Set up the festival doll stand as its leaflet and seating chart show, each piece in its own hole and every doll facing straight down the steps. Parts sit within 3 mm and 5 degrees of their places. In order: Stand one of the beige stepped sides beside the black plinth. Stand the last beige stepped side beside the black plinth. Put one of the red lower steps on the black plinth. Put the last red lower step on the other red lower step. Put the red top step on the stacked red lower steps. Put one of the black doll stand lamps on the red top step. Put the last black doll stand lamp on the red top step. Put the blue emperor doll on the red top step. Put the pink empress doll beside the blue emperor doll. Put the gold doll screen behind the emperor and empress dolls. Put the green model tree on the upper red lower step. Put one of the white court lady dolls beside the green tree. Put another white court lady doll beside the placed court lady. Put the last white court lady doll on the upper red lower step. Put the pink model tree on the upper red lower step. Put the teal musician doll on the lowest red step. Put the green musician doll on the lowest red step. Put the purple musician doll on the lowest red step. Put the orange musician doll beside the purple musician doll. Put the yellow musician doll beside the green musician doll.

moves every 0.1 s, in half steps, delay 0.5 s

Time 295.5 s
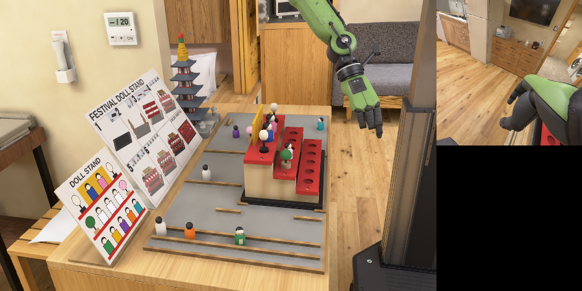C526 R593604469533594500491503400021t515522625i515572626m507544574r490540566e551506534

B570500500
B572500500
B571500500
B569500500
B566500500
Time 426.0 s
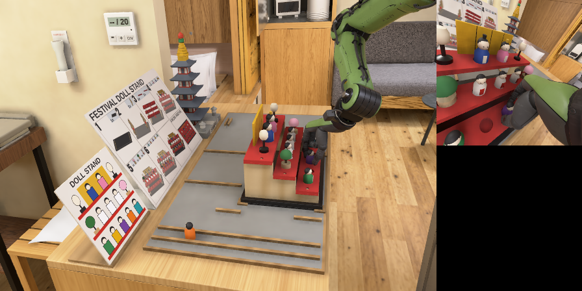C526 R557626482478598495464497593016t515526625i515569625m506543568r490541561e590551526

Rm500500502
Rm500500502
Rm500500502
hold
hold
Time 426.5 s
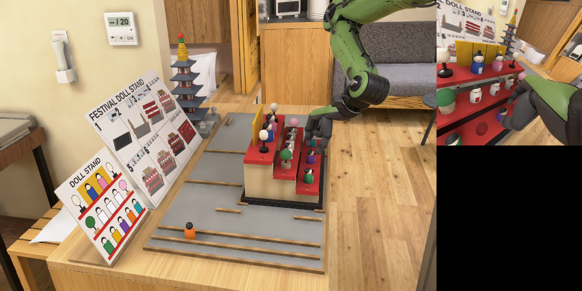C526 R558619482475597494463496593018t515524625i515570625m506544572r490540566e586545527

R500496500
R502482501e499480502
R502464501e500464500
R500454500e500454500
R498458499e503458499
R498470499e503470499
R500486500
hold
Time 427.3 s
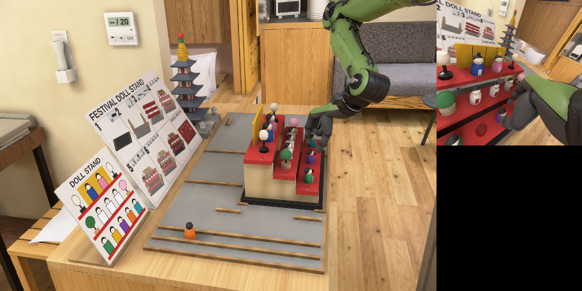C526 R559616483475597494463496593018t515524625i515570625m506543574r490540566e586544527

hold
hold
hold
B500500504
B500500516
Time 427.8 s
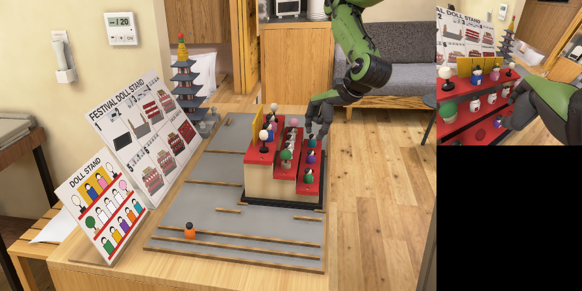C526 R558609483475597494463496593018t515524625i515570625m506543574r490540566e586535527

B500500531
R498500496 B500500546
B500500558
B500500568
R501500498 B500500574
B500500576
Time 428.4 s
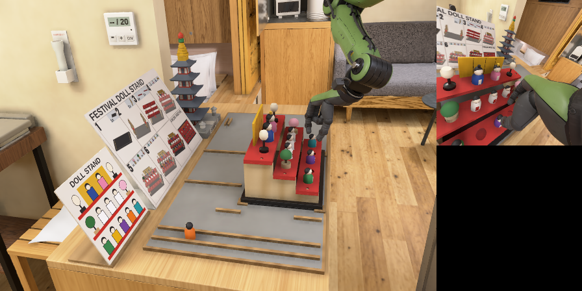C526 R557609480475597493461496592018t515524625i515570625m506543574r490540566e582535524

B500500577
B500500573
B500500567
B500500557
B500500546
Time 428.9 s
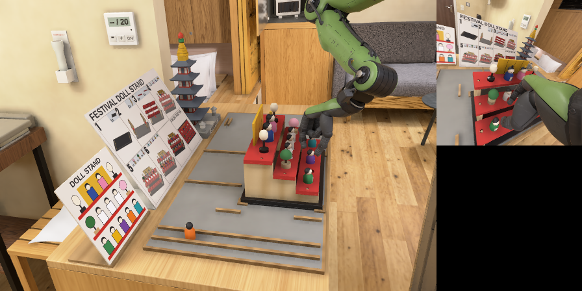C526 R551609459477597489443496582018t515524625i515570625m506543574r490540566e568535509

B500500532
B500500517
R501500503
hold
hold
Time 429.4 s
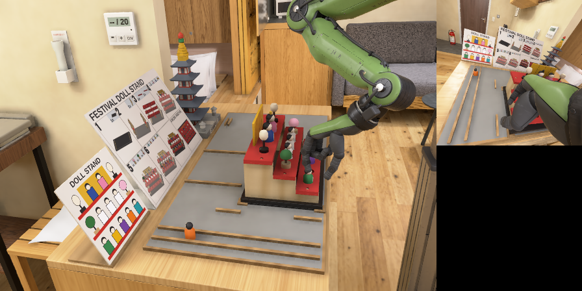C526 R550609432480597483425496566018t515524625i515570625m506543574r490540566e554535485

hold
hold
R490520479496488495500t500498500i500501500
R481542458492474490500
R468560434489460485500i500501500
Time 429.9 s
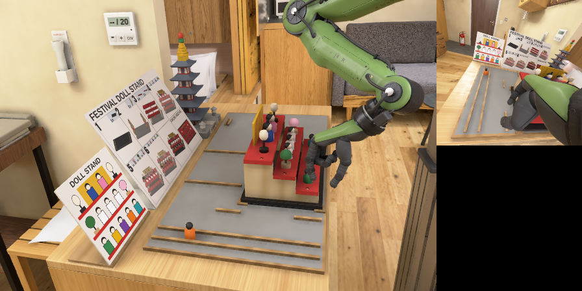C526 R550609426481597482421496561018t515524625i515570625m506543574r490540566e551535479

R462566418488450482500
R461562412485442483500
R461552415484440484500
R457544425486442488500
R448538435487444491500
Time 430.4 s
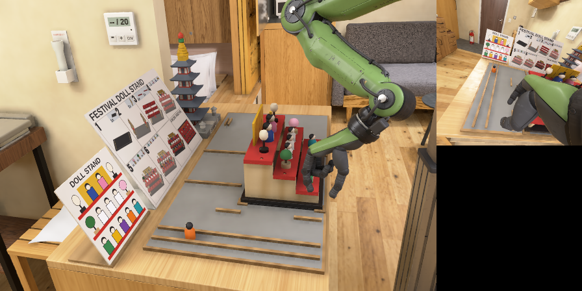C526 R547616418491596475412504548020t515523625i515571625m506543574r490540566e548534476

R433532449489444495500
R420524462489446498500
R404518480491450503500
R393512500491452506500
R387500519492456509500
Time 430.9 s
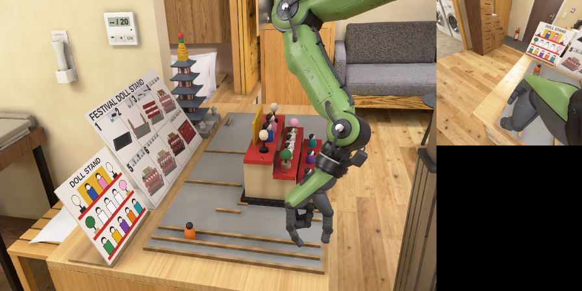C526 R537630398518593467402518498020t515522625i515571625m506544574r490540566e542532468

R383488536495460511500
R384476549495464514500
R388468561495468514500
R396460574497474515500
R421460565498480513500
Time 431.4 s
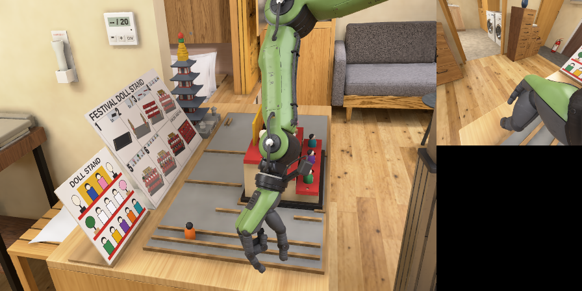C526 R512634395531591471413515454020t515522625i515571625m506544574r490540566e538529462

R461474536
R490492510
hold
hold
hold
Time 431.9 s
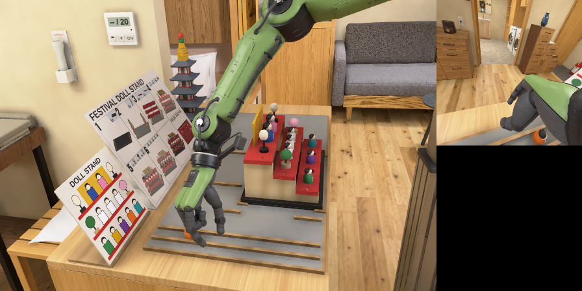C526 R485625411527593476427504432020t515522625i515571625m506544574r490540566e536529458

hold
hold
hold
hold
R492492512499496502500
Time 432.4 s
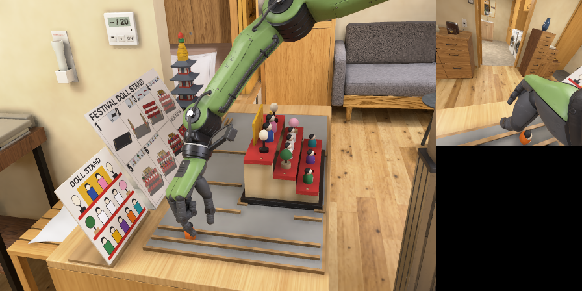C526 R484624412526594476428503431020t515522625i515571625m506544574r490540566e537529459

R481484524498492503500
R471474536499490504500
R466466542500488507500
R469462545500488507500
R474464541498488506500
R481470535498490506500
